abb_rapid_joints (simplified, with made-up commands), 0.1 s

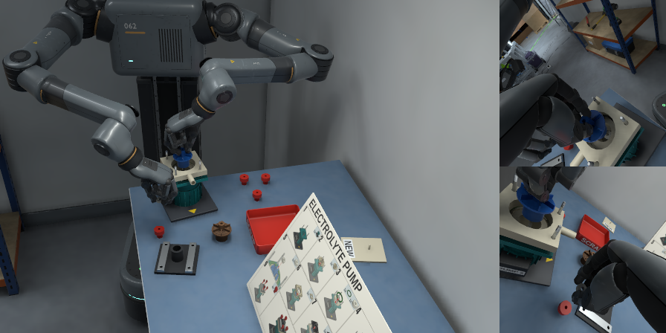R joints 74 38 -74 88 104 -53 -37, 565 51 118, -1 0 -100, -3 100 0, 9, tips 16 32 123, 24 58 124, 6 59 125, -14 43 56. L joints 37 70 -35 133 97 -66 -26, 428 101 184, -1 0 -100, -3 100 0, 7, tips 16 -34 123, 25 -59 125, 6 -57 125, -14 -43 56. Torso joints 684. Base. Camera 1760 263 1066, -82 1 -58, 0 100 2
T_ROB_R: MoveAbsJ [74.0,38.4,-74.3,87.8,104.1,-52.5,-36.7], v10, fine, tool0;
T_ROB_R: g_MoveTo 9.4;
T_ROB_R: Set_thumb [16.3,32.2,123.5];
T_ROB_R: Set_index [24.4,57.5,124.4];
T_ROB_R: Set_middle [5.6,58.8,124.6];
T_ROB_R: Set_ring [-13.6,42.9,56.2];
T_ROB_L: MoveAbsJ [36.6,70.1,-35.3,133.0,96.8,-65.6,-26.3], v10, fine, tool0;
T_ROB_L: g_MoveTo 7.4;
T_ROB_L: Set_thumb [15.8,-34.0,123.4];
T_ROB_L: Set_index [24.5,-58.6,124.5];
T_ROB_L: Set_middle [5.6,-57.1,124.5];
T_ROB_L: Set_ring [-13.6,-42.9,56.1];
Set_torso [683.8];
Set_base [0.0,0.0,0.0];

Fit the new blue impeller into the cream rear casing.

T_ROB_R: MoveAbsJ [74.0,38.4,-74.3,87.9,104.1,-52.5,-36.6], v10, fine, tool0;
T_ROB_R: g_MoveTo 0.0;
T_ROB_R: Set_thumb [16.9,40.8,121.3];
T_ROB_R: Set_index [24.5,56.0,124.1];
T_ROB_R: Set_middle [5.6,53.3,122.0];
T_ROB_R: Set_ring [-13.6,42.9,56.1];
T_ROB_L: MoveAbsJ [36.1,69.9,-35.9,132.9,96.0,-65.3,-26.6], v40, fine, tool0;
T_ROB_L: g_MoveTo 0.0;
T_ROB_L: Set_thumb [17.1,-48.9,118.5];
T_ROB_L: Set_index [23.6,-51.2,121.9];
T_ROB_L: Set_middle [5.6,-48.0,120.1];
T_ROB_L: Set_ring [-13.4,-42.5,56.4];
